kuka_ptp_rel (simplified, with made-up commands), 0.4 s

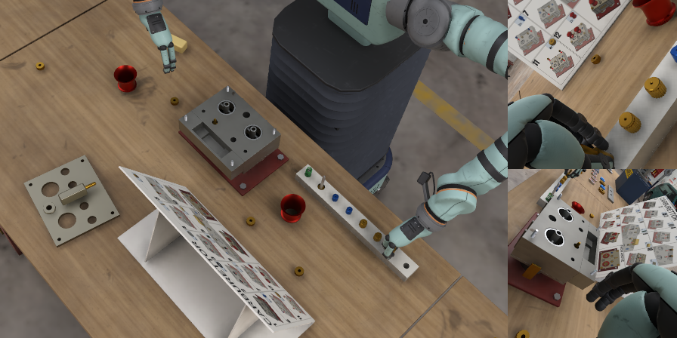R joints 58 67 -39 111 117 -78 4, 476 -172 966, -1 0 -100, 36 93 0, 54, tips 13 6 105, 18 73 105, 3 72 105. L joints 46 113 -81 117 65 -8 36, 378 470 842, 0 0 -100, -98 18 0, 5, tips 13 -30 105, 18 -47 106, 3 -48 106. Torso joints 219. Base. Camera 1048 630 2143, -38 -33 -86, -73 68 6

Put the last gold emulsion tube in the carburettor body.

R: GRIP(54.4)
L: PTP_REL {A1 -0.35, A2 0.60, A3 0.59, A4 0.21, A5 3.41, A6 0.02, A7 -3.22}
L: GRIP(0.0)
L: SET_thumb({thumb_x 1.0, thumb_y -7.4, thumb_z -3.3})
L: SET_index({index_x -0.1, index_y 4.5, index_z -2.1})
L: SET_middle({middle_x -0.3, middle_y 3.2, middle_z -2.3})
